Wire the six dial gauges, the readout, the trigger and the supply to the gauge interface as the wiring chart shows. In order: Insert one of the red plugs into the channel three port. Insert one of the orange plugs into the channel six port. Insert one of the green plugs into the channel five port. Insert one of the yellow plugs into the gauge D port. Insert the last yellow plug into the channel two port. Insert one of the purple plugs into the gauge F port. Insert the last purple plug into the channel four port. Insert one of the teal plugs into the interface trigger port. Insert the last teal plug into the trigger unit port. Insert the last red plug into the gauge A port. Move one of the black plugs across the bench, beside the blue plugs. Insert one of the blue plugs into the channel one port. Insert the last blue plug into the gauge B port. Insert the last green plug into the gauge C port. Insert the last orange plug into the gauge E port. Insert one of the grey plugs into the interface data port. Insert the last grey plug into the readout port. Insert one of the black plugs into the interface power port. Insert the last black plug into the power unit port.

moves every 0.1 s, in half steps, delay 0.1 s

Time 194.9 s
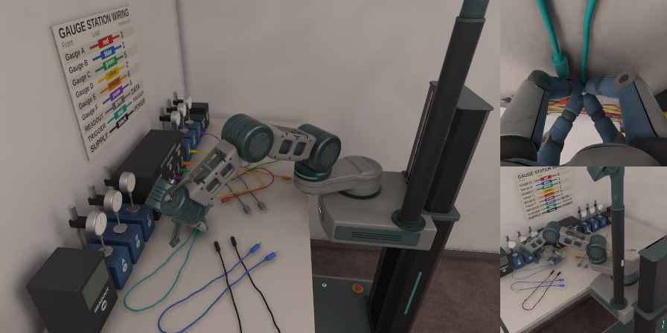C531 R460669458518574564446453570004t500486654i515500655m500509652r490500652e498589432

R499448517500476500500t500502500i493500497m500501500r501500500
R498438534500458500500m500499500
R496438546500442500500t500503499i492500496m500498499r503500499
R494446555498434499500t500505497i490500494m500494497r506500496
R495456556498430499500t500507496i487500493m500492495r509500495
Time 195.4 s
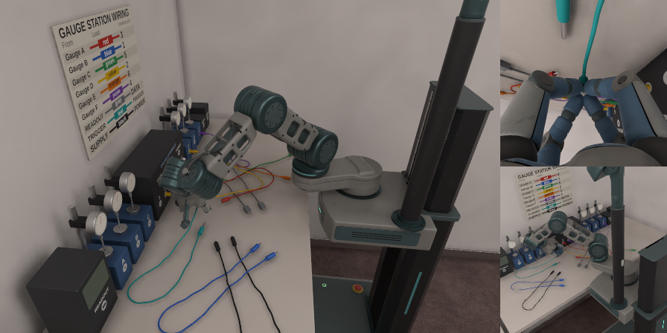C531 R459655465499574567429453552007t500485656i514500655m500511653r489500653e508571441

R493470559498428499500t500509494i485500491m500489493r511500493
R493484559497428500500t500511494i483500490m500487492r513500492
R493494559498428499500t500512493i480500488m500486491r514500491
R496496559498428499500
R496492559498428499500
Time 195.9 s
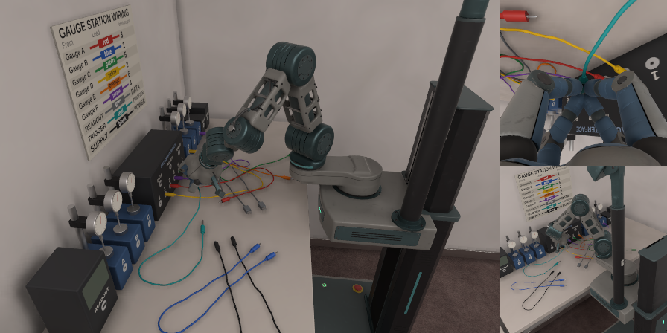C531 R455648481456575549412454491006t500484655i514500655m500509652r491500652e530552475

R493488559497430497500i481500488
R487486557497434497500e561492624
R482486550498442499500e550498606
R477490538500458500500
R470494524500474500500
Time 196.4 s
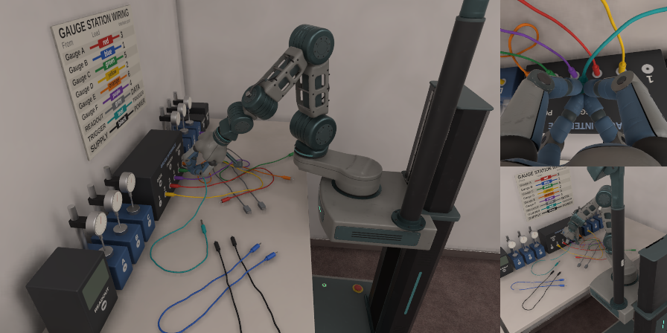C531 R452645495437576516431454444006t500484655i513500654m500509652r491500652e544549502

R470496511498488499500
R481498507
R492500504t500511495i484500491m500489494r511500494
Rt500505497i492500495m500497498r503500498
Rt500503499i495500497m500499500r501500500
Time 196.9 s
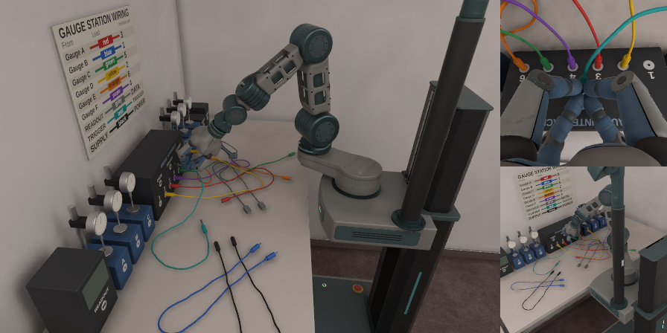C531 R447645496437577510435454439006t500484655i513500655m500510652r490500652e542550503

R500500503r501500499
hold
Rm500498499
hold
R500498500501498498500
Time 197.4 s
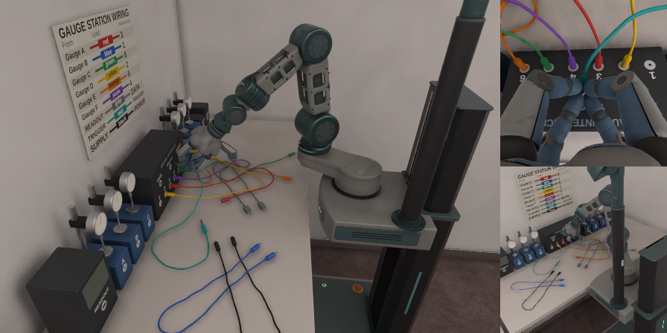C531 R446645497437577510435454439008t500484655i514500654m500511653r489500653e542550503

R498498499498496496500
R496498499498494493500
R494498501498492490500
R496498499498490490500
R497498500498490490500
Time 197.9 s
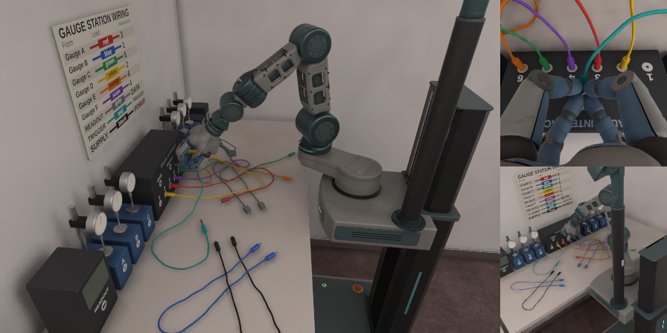C531 R446644497441580506436457436008t500484655i514500654m500511653r489500653e541550505

R496498499499490489500
R496500499497490487500
R496500499496490489500
R496498499498490490500
R496498499499492492500
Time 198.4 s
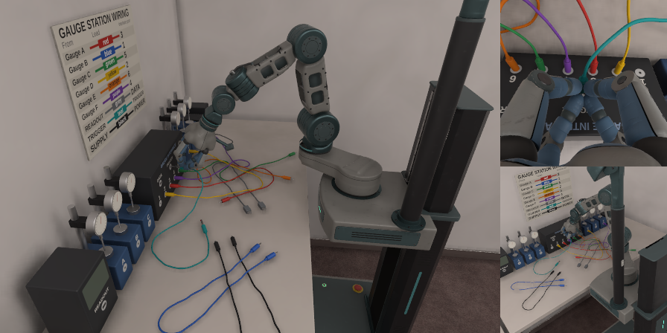C531 R445644496449586499438462431008t500484656i514500654m500511653r489500653e539551506

R494498501
R493500502
R490500502500498500500
R489500501
R489500501500500500500
